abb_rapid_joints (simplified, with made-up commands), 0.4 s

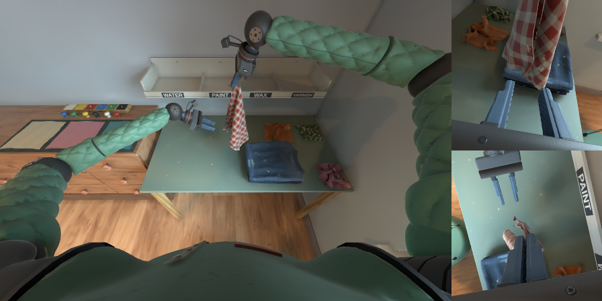R joints 91 40 -84 111 89 -75 -19, 753 -32 1287, 18 32 -93, 98 -2 18, 3. L joints 48 46 -63 102 112 -48 -60, 748 73 1050, 2 -88 -47, -100 -2 0, 32. Torso joints 870. Base. Head 0 52. Camera 141 1 1621, 61 0 -79, 0 -100 0
T_ROB_R: MoveAbsJ [91.2,39.7,-83.9,111.0,88.9,-74.6,-18.6], v10, fine, tool0;
T_ROB_R: g_MoveTo 2.6;
T_ROB_L: MoveAbsJ [48.3,46.1,-62.7,102.0,111.5,-47.9,-60.3], v10, fine, tool0;
T_ROB_L: g_MoveTo 32.2;
Set_torso [869.5];
Set_base [0.0,0.0,0.0];
Set_head [0.0,51.9];

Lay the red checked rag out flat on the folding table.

T_ROB_R: g_MoveTo 1.4;
T_ROB_L: MoveAbsJ [49.3,43.3,-64.9,101.6,108.2,-44.8,-56.9], v100, fine, tool0;
T_ROB_L: g_MoveTo 30.3;
